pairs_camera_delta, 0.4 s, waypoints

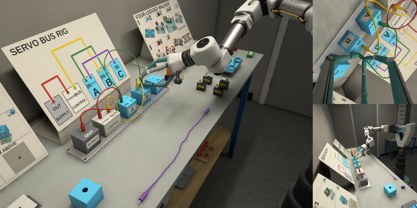R -60 -106 1020, -81 27 52, -49 -79 -37, 15, tips 0 -29 199, 6 0 194, -6 0 194. Base. Camera 610, -1 -82 -57

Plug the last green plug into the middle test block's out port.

position x=+1 y=+2 z=+2 rotation rx=-0.3 ry=+0.3 rz=-0.5 grip=+3 thumb thumb_x=+0 thumb_y=+0 thumb_z=+0 index index_x=-14 index_y=-3 index_z=-6 middle middle_x=+14 middle_y=-2 middle_z=-6 | base forward=+0 left=+0 turn_left=+0.0
